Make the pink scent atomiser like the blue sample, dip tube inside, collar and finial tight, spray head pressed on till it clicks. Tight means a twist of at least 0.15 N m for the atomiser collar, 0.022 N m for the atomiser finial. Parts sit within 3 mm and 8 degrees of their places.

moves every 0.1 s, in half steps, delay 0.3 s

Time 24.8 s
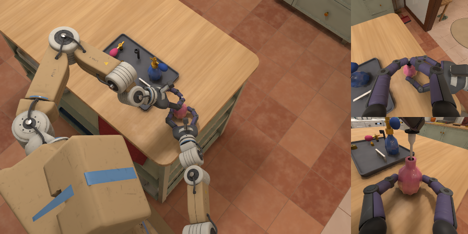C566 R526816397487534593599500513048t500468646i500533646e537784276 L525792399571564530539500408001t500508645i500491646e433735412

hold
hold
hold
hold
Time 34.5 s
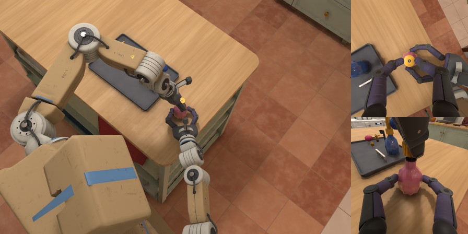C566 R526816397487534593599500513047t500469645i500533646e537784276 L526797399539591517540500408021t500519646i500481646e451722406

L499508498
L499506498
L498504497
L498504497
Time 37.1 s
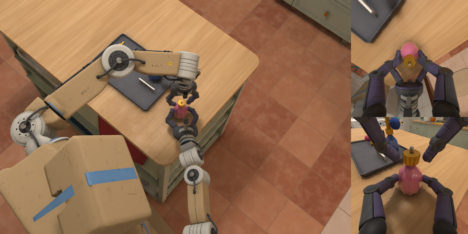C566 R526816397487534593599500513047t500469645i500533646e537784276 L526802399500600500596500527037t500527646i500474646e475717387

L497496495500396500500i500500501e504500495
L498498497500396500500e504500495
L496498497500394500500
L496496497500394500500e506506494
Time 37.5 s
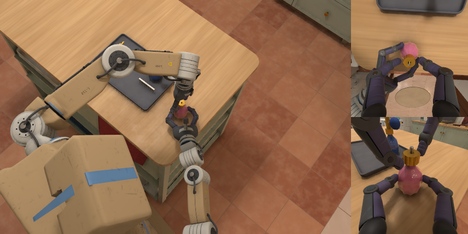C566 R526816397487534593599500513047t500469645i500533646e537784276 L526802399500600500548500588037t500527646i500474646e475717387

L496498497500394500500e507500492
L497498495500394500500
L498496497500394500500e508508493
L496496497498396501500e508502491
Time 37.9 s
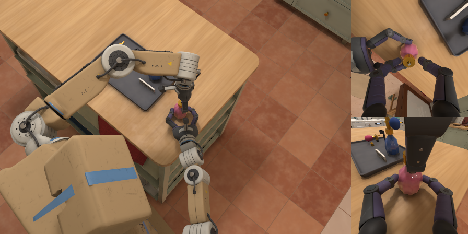C566 R526816397487534593599500513047t500469645i500533646e537784276 L526802399500600500471500596037t500527646i500474647e475717387

L496498497500392500500e507500492
L498498497500394500500e504500495
L498496497500396500500e504500495
L498496497500394500500
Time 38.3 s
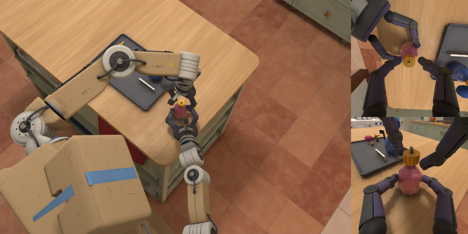C566 R526816397487534593599500513047t500469645i500533646e537784276 L526802399499600500411500546037t500527646i500474647e475717387

L496498497500392500500e506508494
L496498497500394500500e502502499
L497498495500404500500
L496498497500440500500
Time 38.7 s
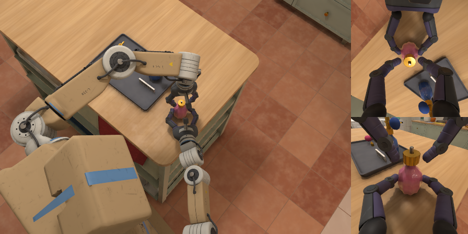C566 R526816397487534593599500513047t500469645i500533646e537784276 L527802399500600500405500468037t500527646i500474647e476717387

L496498497500478500500
hold
hold
hold
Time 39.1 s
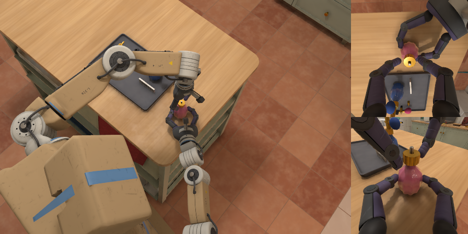C566 R526816397487534593599500513047t500469645i500533646e537784276 L526802399500600499437499422037t500527646i500474647e476718387

hold
L495496496
hold
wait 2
L495498496500502500500t500495500i500506500
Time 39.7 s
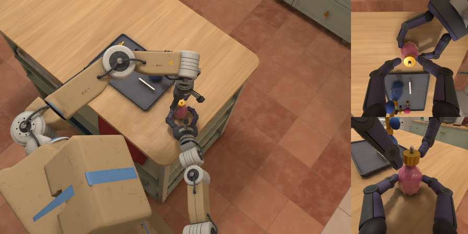C566 R526816397487534593599500513047t500469645i500533646e537784276 L526802399500600500437500422037t500527646i500474647e475718387

L495498496500504500500
L498498497500506500500t500495500i500506500
L498498497500510500500t500495500i500506500
L495498496500518500500t500495500i500506500
L495496496500530500500t500495500i500501499
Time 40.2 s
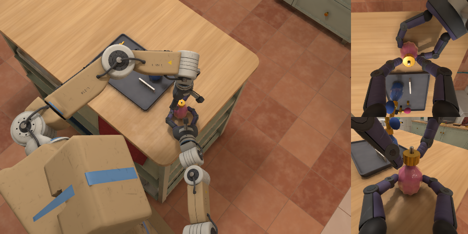C566 R526816397487534593599500513047t500469645i500533646e537784276 L526802399500600499436499423030t500524646i500477647e475718388

L498496497500560500500t500497499i500508497e503488494
L498498497502588499500t500490496i500519492
L498498497502602499500t500483492i500529487
L497496495500606500500t500481491i500531485
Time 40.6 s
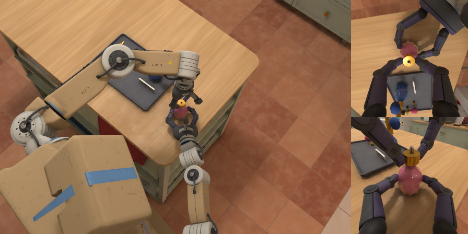C566 R526816397487534593599500513047t500469645i500533646e537784276 L526802399500600499428499430023t500519646i500479648e475717388

L497496495500604500500t500482492i500530486
L496496497499606498500e503498496
L496496497499608498500e503506498
L496496497500606500500e505508497
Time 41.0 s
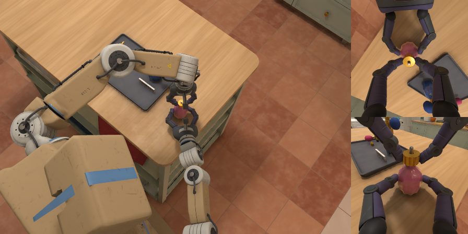C566 R526816397487534593599500513047t500469645i500533646e537784276 L526802399500600500400500499020t500518645i500481647e475713387

L498496497500606500500
L498496497500608500500e506502494
L495496496502606499500e505508497
L495496496502606499500
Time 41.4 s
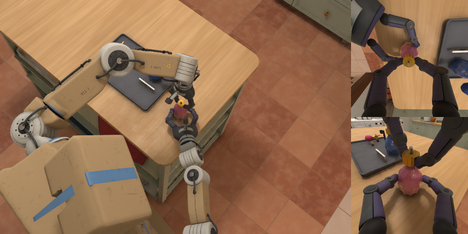C566 R526816397487534593599500514047t500469645i500533646e537784275 L526802399500600499429501570020t500518645i500481647e474713387

L496496497500606500500e504502495
L496496497500608500500e507510496
L496496497500606500500
L496496497500606500500e504502495
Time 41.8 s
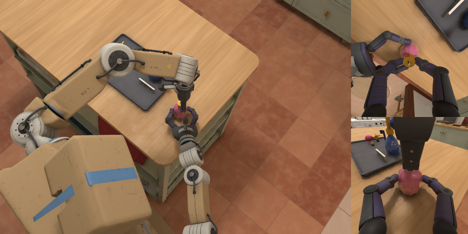C566 R526816397487534593599500514047t500469645i500533646e537784275 L526802399500600500501500600020t500518645i500481646e474712387

L496496497500604500500e503508498
L496496497502606499500e503506498
L495496498502606499500e503504498
L496496497500606500500e503506498
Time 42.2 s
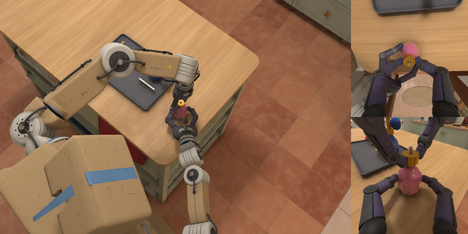C566 R526816397487534593599500514047t500469645i500533646e537784276 L526802399500600499572501569020t500518646i500482646e475713386

L497496499500604500500
L497496499500606500500e504502495
L497496499500606500500e503506498
L497496499499608498500e503506498
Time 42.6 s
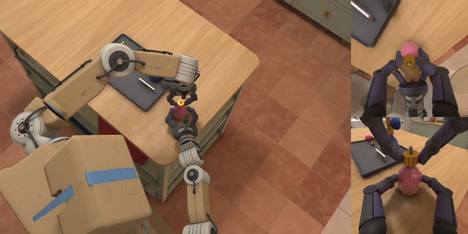C566 R526816397487534593599500513047t500469645i500533646e537784276 L526802399500600499600500496020t500518646i500482646e475713386

L496496497499606498500e503506498
L498496497502604499500
L499496498502604499500
L498496497500600500500
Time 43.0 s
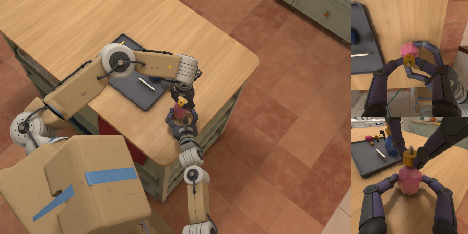C566 R526816397487534593599500513047t500469645i500533646e537784276 L526802399499600499566500425020t500518646i500482646e475713386

L498496497500564500500
hold
L499494498499504498500
hold
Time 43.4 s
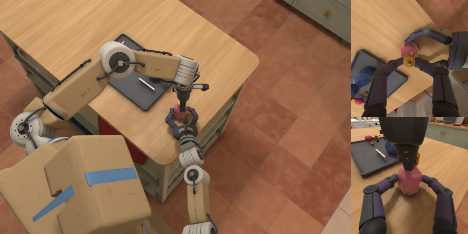C566 R526816397487534593599500513047t500469645i500533646e537784276 L526802399499600500496500400020t500518646i500482646e475710385

L498496497
L498496497500498500500t500486494i500522491
L498494497500496500500t500495499i500508498
L498494497500490500500t500501500i500499500
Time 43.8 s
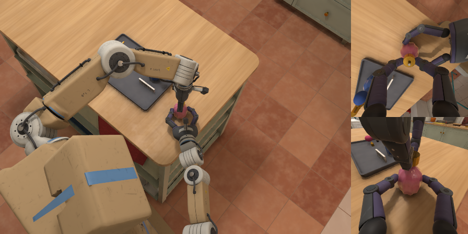C566 R526816397487534593599500513047t500469645i500533646e537784276 L526802399500600499485499401020t500518646i500482646e475710385

L499494498500480500500t500503500i500497500
L499496498501468502500t500504499i500495499
L498498497501438502500
L498498497500408500500t500502500i500497500
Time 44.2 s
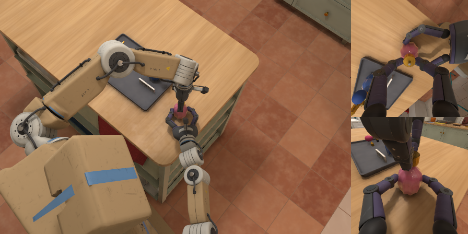C566 R526816397487534593599500513047t500469645i500533646e537784276 L526802399500600499489499401023t500520646i500481647e475710385

L497498499500394500500
L496498497501388502500
L498496497501392502500t500501500
L497498495499390503500
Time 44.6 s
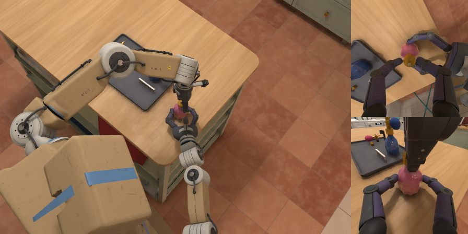C566 R526816397487534593599500513047t500469645i500533646e537784276 L526802399500600499533499406031t500524645i500476646e475712386

L498498497500392500500e507518496
L498498497501392502500e503504498
L496498497501388502500
L498496497500392500500e504504495
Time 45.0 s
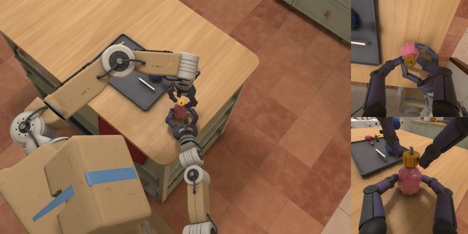C566 R526816397487534593599500513047t500469645i500533646e537784276 L526802399500600499592500462032t500525646i500476647e475717387

L498496497500392500500e503498496
L497498495501390502500e504498495
L497498495501388502500
L496496497498388501500e502504499
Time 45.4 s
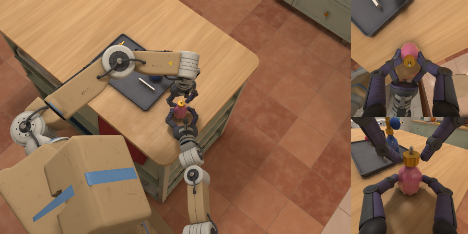C566 R526816397487534593599500513047t500469645i500533646e537784276 L526802399500600499595500532033t500525646i500476647e475717387

L496498497498390501500e502502499
L496496497500390500500e503498496
L498496497500390500500e503498496
L498498497500390500500
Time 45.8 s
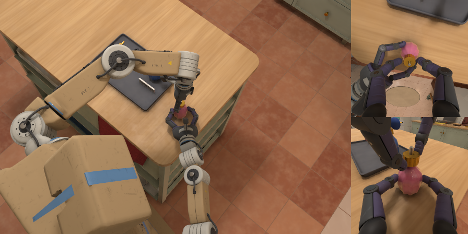C566 R526816397487534593599500513047t500469645i500533646e537784276 L526802399500600499532501595033t500525646i500476647e475717388

L498498497501390502500e508508493
L498498497498392501500e507498492
L498496497498392501500e504498495
L496496497500392500500e504502495
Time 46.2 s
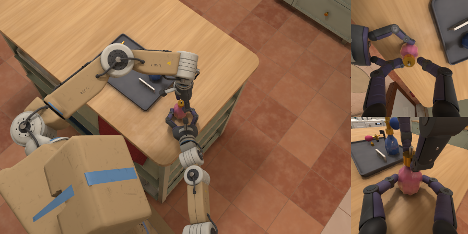C566 R526816397487534593599500513047t500469645i500533646e537784276 L526802399501600499451501587033t500525646i500476647e474717388

L496498497501392502500
L496498497501390502500e506504494
L497498495500392500500
L497496495500390500500e504502495
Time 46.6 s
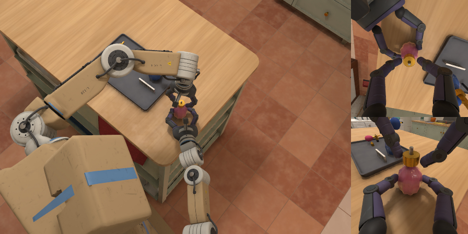C566 R526816397487534593599500513047t500469645i500533646e537784276 L526802399500600499403501524033t500525646i500476647e475717388

L498498497500390500500
L498496497500398500500e506508494
L496498497500438500500
L498496497500478500500
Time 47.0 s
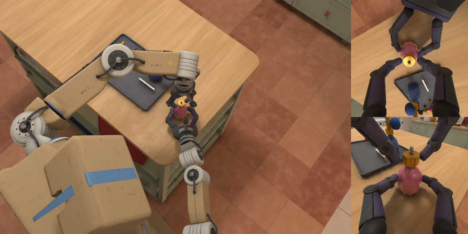C566 R526816397487534593599500513047t500469645i500533646e537784276 L526802399500600500417500445033t500525646i500476647e475717388

L498498497
hold
hold
hold
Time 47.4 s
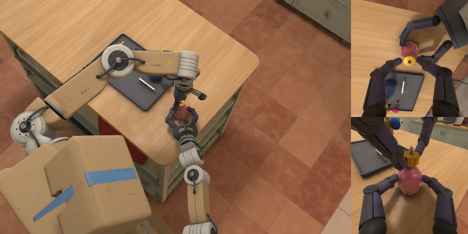C566 R526816397487534593599500513047t500469645i500533646e537784276 L526802399500600500453500412033t500525646i500476647e475718388

L496496497500502500500t500496500i500505500
L496496497500504500500
L498498497500506500500t500496500i500505500
L498498497500510500500t500496500i500505500
L498498497500518500500t500500501i500501500
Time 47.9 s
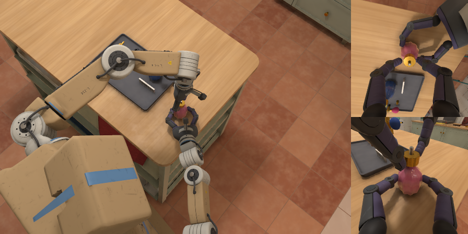C566 R526816397487534593599500513047t500469645i500533646e537784276 L526802399500600500452500412031t500524646i500477647e475718388

L498498497500528500500t500493498i500511496
L498498497502560499500t500486494i500522490
L498498497502594499500t500481491i500528486
L497496495500606500500t500482492i500527487
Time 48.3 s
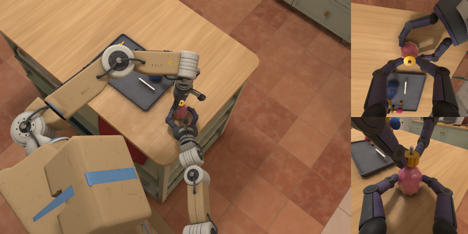C566 R526816397487534593599500513047t500469645i500533646e537784276 L526802399500600499445499416024t500521646i500480647e475718388

L497496495500610500500i500528488
L498496497500612500500i500528487
L496496497500610500500
L495496496500610500500e502502499
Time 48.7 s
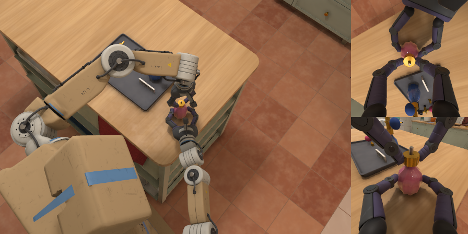C566 R526816397487534593599500513047t500469645i500533646e537784276 L526802399500600500408500462020t500519645i500482646e475716387

L495496496500608500500
L496496497500608500500e506502494
L496496497502610499500e503504498
L496496497502610499500e503506498
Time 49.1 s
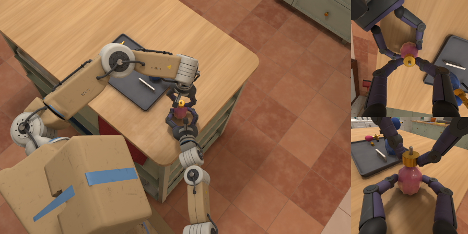C566 R526816397487534593599500513047t500469645i500533646e537784276 L526802399500600500410500544020t500519645i500482646e475713387

L496496497500608500500
L496496497500608500500e506504494
L496496497502610499500e503504498
L495496498502608499500e503504498
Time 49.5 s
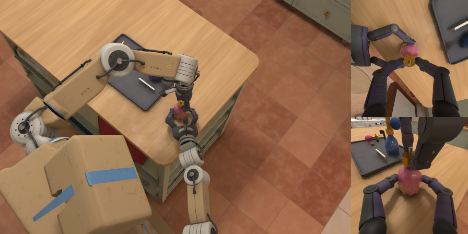C566 R526816397487534593599500513047t500469645i500533646e537784276 L526802399500600500471500596020t500519645i500482646e474713387

L495496498500608500500e503506498
L497496499500610500500e503506498
L497496499502610499500e503506498
L497496499502610499500
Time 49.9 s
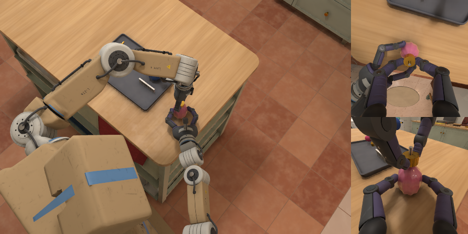C566 R526816397487534593599500513047t500469645i500532646e537784276 L526802399500600500549500587020t500519645i500482646e474713387

L497496499502608499500e506504494
L498496497502608499500
L496496497500608500500e503506498
L497496499500610500500
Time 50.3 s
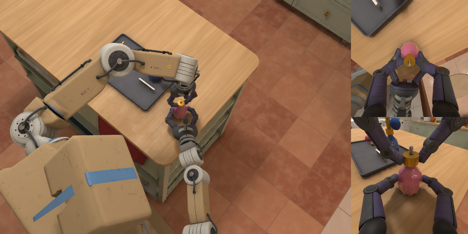C566 R526816398487534593599500513047t500469645i500533646e537784276 L526802399500600499598500522020t500519645i500482646e475713386

L499496498500612500500e503506498
L498496497502610499500e503506498
L498496497500610500500
L499496498500610500500
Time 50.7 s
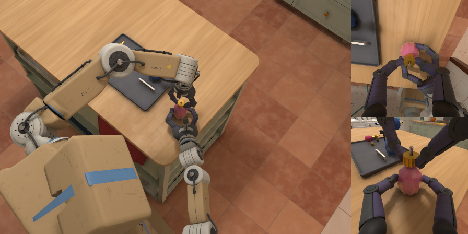C566 R526816398487534593599500513047t500469645i500533646e537784276 L526802399500600499582500443020t500519645i500482646e475713386

L499496498499600498500
L498494497499564498500
L498496497500522500500
hold
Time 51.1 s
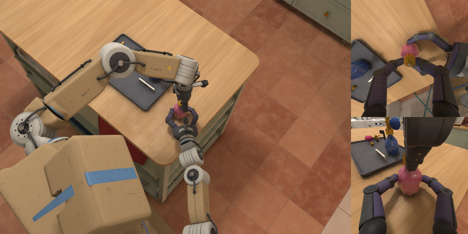C566 R526816397487534593599500513047t500469645i500533646e537784276 L526803399499600500515500401020t500519645i500482646e475711385

hold
hold
hold
L499494498
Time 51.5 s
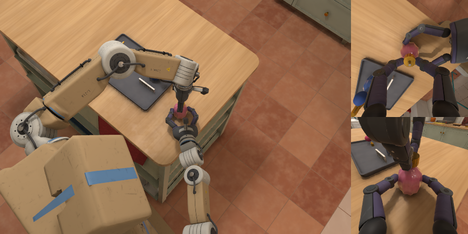C566 R526816397487534593599500513047t500469645i500533646e537784276 L526803399500600500485500401020t500519645i500482646e475710385

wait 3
L498494497500496500500t500491497i500514495
L500494496500490500500t500501500i500501500
L500494496500480500500t500502500i500498500
L498496497500468500500t500503500i500496500
L498498497500438500500
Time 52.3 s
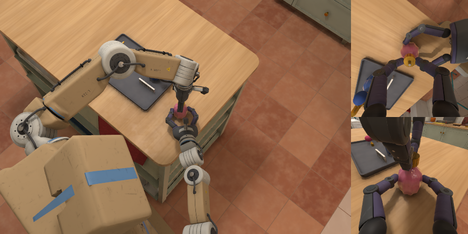C566 R526816397487534593599500513047t500469645i500533646e537784276 L526802399500600499487499401021t500519645i500482646e475710385

L498498497501408502500t500502500
L498498497501394502500i500498500
L498498497501392502500
L496498497501392502500t500501500i500498500
